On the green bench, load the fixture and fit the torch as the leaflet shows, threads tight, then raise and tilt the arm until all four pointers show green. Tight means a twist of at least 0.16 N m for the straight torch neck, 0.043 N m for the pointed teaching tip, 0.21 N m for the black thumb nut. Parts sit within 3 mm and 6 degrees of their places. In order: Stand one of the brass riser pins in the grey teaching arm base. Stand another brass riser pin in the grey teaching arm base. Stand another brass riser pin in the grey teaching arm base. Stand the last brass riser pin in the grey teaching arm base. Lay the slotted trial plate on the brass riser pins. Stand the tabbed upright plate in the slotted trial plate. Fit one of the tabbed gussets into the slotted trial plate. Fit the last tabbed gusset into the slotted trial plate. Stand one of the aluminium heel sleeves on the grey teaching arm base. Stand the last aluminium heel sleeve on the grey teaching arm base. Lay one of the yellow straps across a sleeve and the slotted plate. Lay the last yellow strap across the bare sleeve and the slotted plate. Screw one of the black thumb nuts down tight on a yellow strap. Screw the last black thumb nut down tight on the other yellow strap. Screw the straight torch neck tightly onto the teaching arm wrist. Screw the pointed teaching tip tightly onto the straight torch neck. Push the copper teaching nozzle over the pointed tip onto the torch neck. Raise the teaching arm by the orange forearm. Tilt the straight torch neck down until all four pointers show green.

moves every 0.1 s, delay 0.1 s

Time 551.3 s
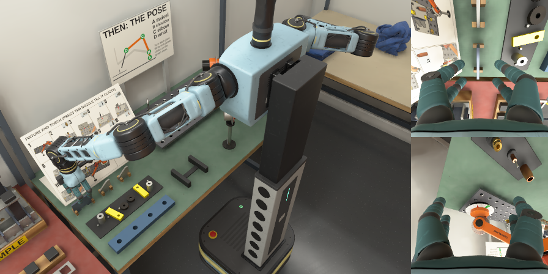C545 R577734620451587506488500401112t519434631i519566631m481566631r481434631e647675555 L384756443500600500574500433050t519533631i519467631m481467631r481533631e450668421

L500507501t500488500i500512500m500512500r500488500
L499515501t500489500i500512500m500512500r500488500
L498523501t500496499i500506499m500506499r500494499
L499527501t500488496i500518494m500518494r500482494
L499525501500500500500t500496499i500505499m500505499r500495499
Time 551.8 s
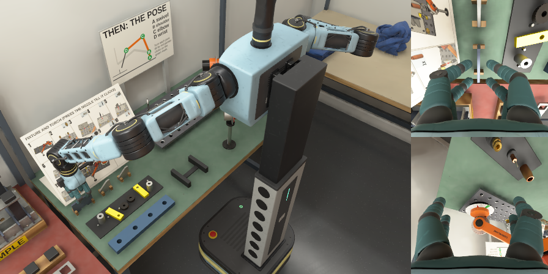C545 R577734620450587506488500401112t519434631i519566631m481566631r481434631e647675555 L384760443500600500574500433021t519518631i519481631m481481631r481519631e448669423

L500521501t500490497i500515495m500514495r500486495
L501513501t500501501i500500501m500500501r500500501
L501506500t500504502i500494503m500494503r500506503
Lt500507503i500491504m500491504r500508504
Lt500504502m500492503
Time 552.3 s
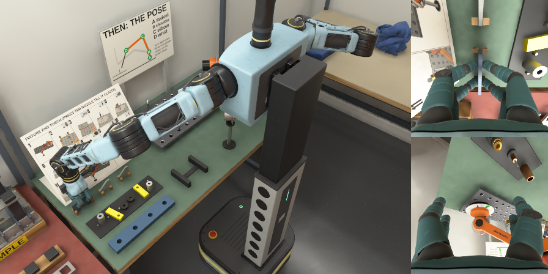C545 R577734620451587506488500401112t519434631i519566631m481566631r481434631e647675555 L384768443500600500574500433007t519513630i519490629m481490629r481511629e446672426

Li500497501m500497501r500503501
hold
Li500500499r500499499
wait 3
Lt500494499i500505500m500506499r500495500
L500500500
Lt500494500m500506500
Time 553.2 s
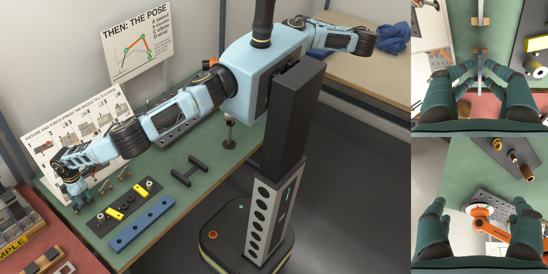C545 R577734620451587506488500401112t519434631i519566631m481566631r481434631e647675555 L384769443500600500574500433016t519516631i519484631m481484631r481516631e446672426

Lt500495500i500505500m500505500r500495500
L500499500t500496500i500505500m500504500r500495500
Lt500495500i500505500m500505500r500495500
Lt500499500i500501500m500501500r500499500
Lt500490495i500514493m500515493r500486493
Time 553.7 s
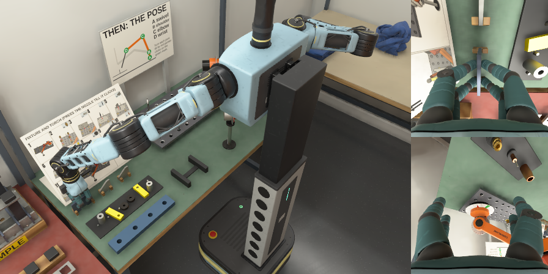C545 R577734620451587506488500401112t519434631i519566631m481566631r481434631e647675555 L383769443500600500574500433003t519509632i519490632m481490632r481510631e446673427

Lt500481489i500528483m500528483r500473483
Lt500475484i500536474m500536473r500465474
hold
L501496500r500467476
L501482500
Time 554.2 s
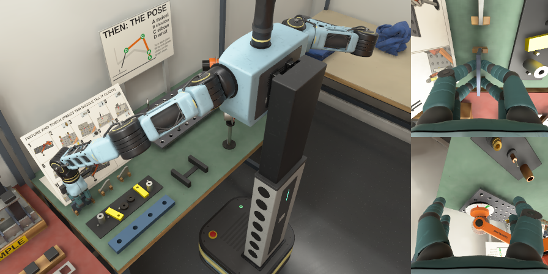C545 R577734620451587506488500401112t519434631i519566631m481566631r481434631e647675555 L383769443500600500574500433000t519507630i519492631m481492631r481507630e446673427

L503466503500501500500
L513457514500507500500
L526459527500514500500
L539467540500521500500
L547476549500525499500
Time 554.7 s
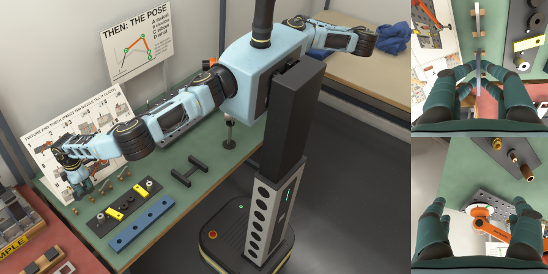C545 R577734620451587506488500401112t519434631i519566631m481566631r481434631e647675555 L388756449499600500567500426000t519507630i519491631m481492631r481507630e450668421

L551483555500527499500
L553487556500528499500
L553488557500529499500
L554488556500529499500
L553487557501529499500t500478487i500535474
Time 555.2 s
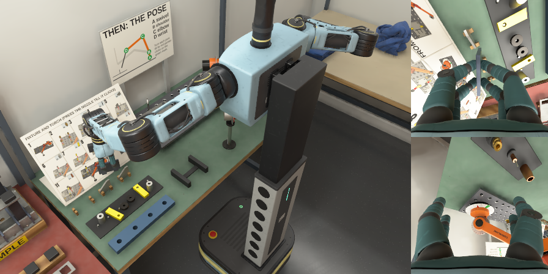C545 R577734620451587506488500401112t519434631i519566631m481566631r481434631e647675555 L409749471499600499533500406000t519507630i519491631m481492631r481507630e454664417

L552488558501528499500
L550488560501528499500
L547488561500528499500
L543488563500529499500
L539488566500528499500e466520548
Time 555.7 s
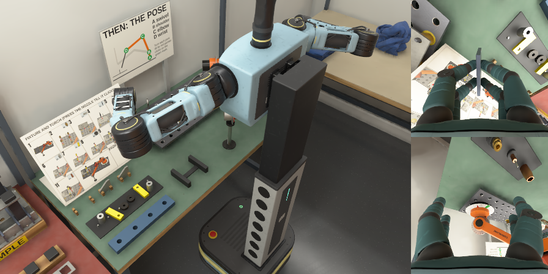C545 R577734620451587506488500401112t519434631i519566631m481566631r481434631e647675555 L430744496499600500492500400000t519507630i519491631m481492631r481507630e448668423

L534488569501527499500e466517558
L528488571501526500500
L521488572501525500500
L515489573500524500500
L510490574501523500500
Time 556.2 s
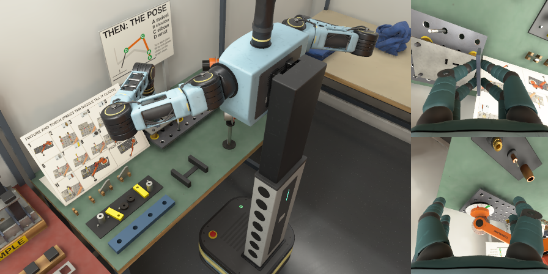C545 R577734621451587506488500401112t519434631i519566631m481566631r481434631e647675555 L442739526500600500454500411000t519507630i519491631m481492631r481507630e434676448

L508495571501522500500
L506509555501517500500e500508556
L504524535501511500500e503509536
L502532516
L500532504
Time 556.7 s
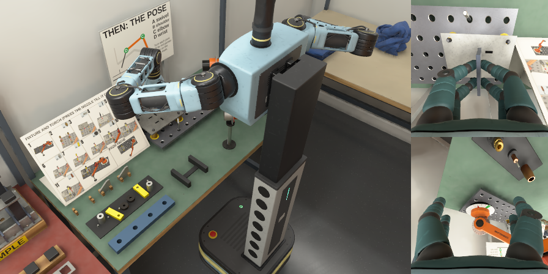C545 R577734621451587506488500401112t519434631i519566631m481566631r481434631e647675555 L445742551500600499433499426000t519507630i519491631m481492631r481507630e432680475

L499522499
L499511498
hold
hold
hold
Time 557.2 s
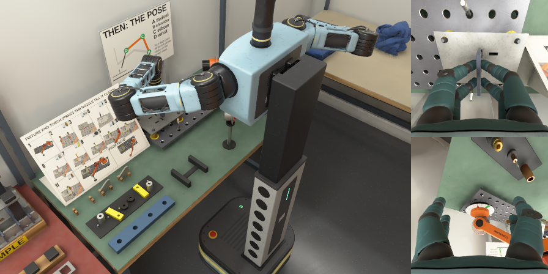C545 R577734621451587506488500401112t519434631i519566631m481566631r481434631e647675555 L445749552500600500433500426000t519507630i519491631m481492631r481507630e433683477

hold
hold
hold
L500499498
L500499497t499479487i500536473
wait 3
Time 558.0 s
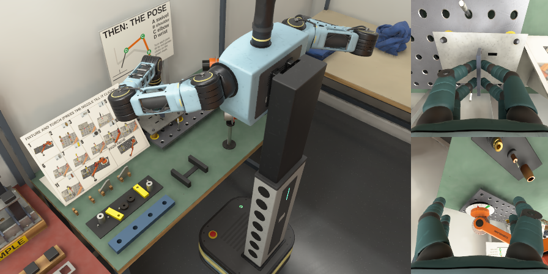C545 R577734621450587506488500401112t519434631i519566631m481566631r481434631e647675555 L445750551500600500433500426000t519507630i519492631m481492631r481507630e433683477

hold
L500501498502501499500
L499503498503502498500
L498505497504503497500
L498505497504502497500
hold
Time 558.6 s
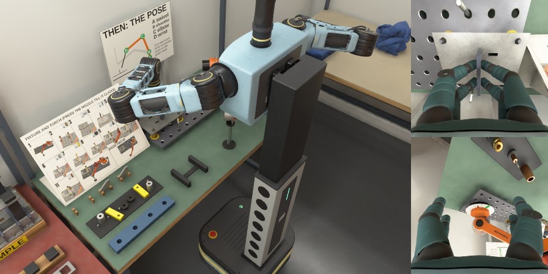C545 R577734621450587506488500401112t519434631i519566631m481566631r481434631e647675555 L445751551502600503431504428000t519507630i519492631m481492631r481507630e433684475

L500503498
L501503499
L501505499
L501506499
L500506499
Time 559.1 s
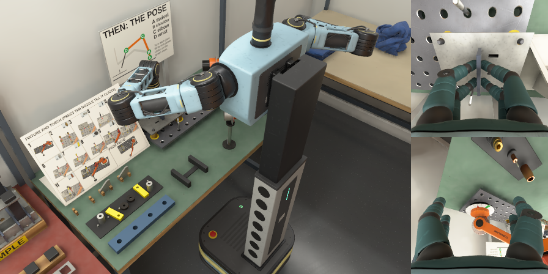C545 R577734621450587506488500401112t519434631i519566631m481566631r481434631e647675555 L444753551504600505431506428000t518507630i519492631m481492631r481507630e433685473

L500505499
L500503498
hold
L500499499
hold
hold
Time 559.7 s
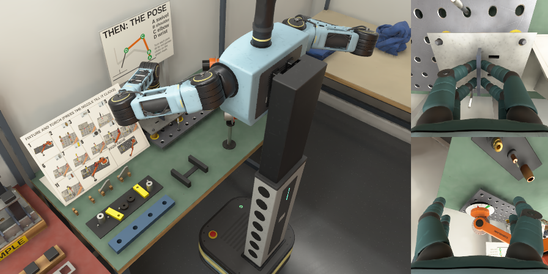C545 R577734621450587506488500401112t519434631i519566631m481566631r481434631e647675555 L444754551504600505431506428000t518507630i519492631m481492631r481507630e433685474

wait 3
L500500498t500488494i500522487m500521488r500480489
Lt500499499i500502499m500502499r500498499
Lt500502500i500498500m500498500r500502500
L500497499500501500500t500504500i500496500m500496500r500504500
L500483499t500506500i500494500m500494500r500506500
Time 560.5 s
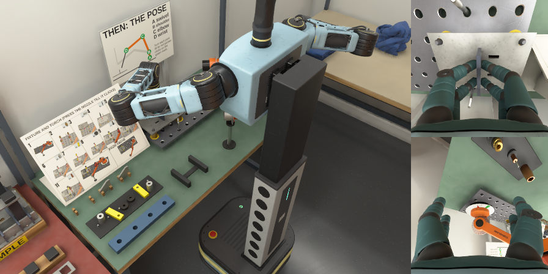C545 R577734621450587506488500401112t519434631i519566631m481566631r481434631e647675555 L444754551504600505431506428003t519509630i519490631m481490631r481509631e433685474

L500467497500499500500t500508501i500494500m500493500r500507500
L495456485499491500500t500505501i500496500m500495500
L489455469499482500500m500498500
L481464451498471499500
L476475438498463499500
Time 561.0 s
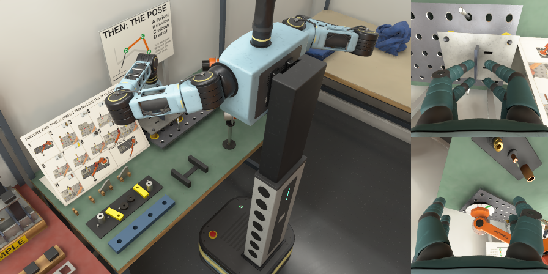C545 R577734621450587506488500401112t519434631i519566631m481566631r481434631e647675555 L443742547503600505437506423016t519516631i519484631m481483631r481516631e432681469

L472484431497458499500
L472489428497456499500
L471494427497455499500
L472498427497455499500
L472503427497455500500
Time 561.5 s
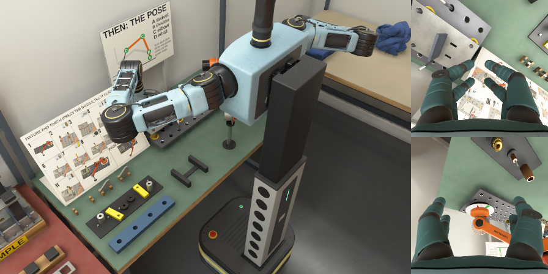C545 R577734620450587506488500401112t519434631i519566631m481566631r481434631e647675555 L432734520502600504490504401017t519516631i519483631m481483631r481517631e436674442

L472507428497456500500
L472511428497456500500
L473514431498457500500
L476522439498462500500
L481530451498470501500
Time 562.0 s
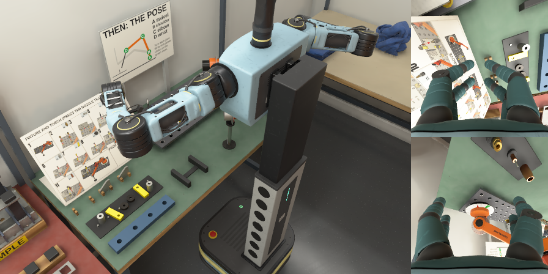C545 R577734620450587506488500401112t519434631i519566631m481566631r481434631e647675555 L419738489501600502553501415017t519516631i519483631m481483631r481517631e450666421

L488536469498482501500
L494539485499491501500
L499537496
L501533499
L501521500
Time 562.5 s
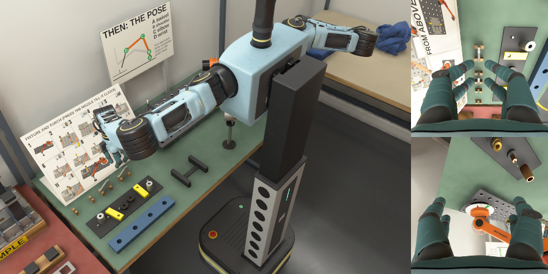C545 R577734620450587506488500401112t519434631i519566631m481566631r481434631e647675555 L414752476501600500575500433017t519516631i519483631m481483631r481517631e452665419

L501511500
hold
hold
hold
hold
hold
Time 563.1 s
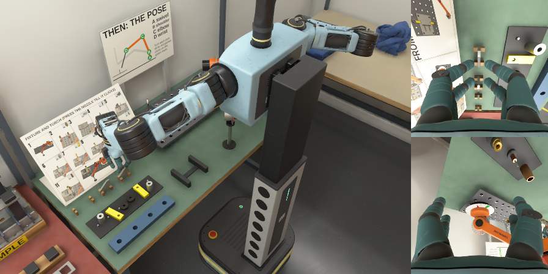C545 R577734620450587506488500401112t519434631i519566631m481566631r481434631e647675555 L414758476500600500574500433017t519516631i519483631m481483631r481517631e451666420

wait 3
L501500501
hold
hold
L500499500
hold
hold
L500511500
L499523501
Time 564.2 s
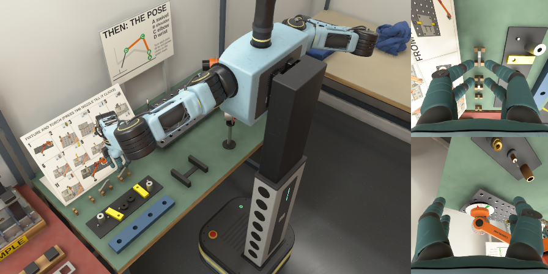C545 R577734620450587506488500401112t519434631i519566631m481566631r481434631e647675555 L414758477500600500574500433017t519516631i519483631m481483631r481517631e451666420

L499531501500501500500
L499530501
L500520500
L501510500
hold
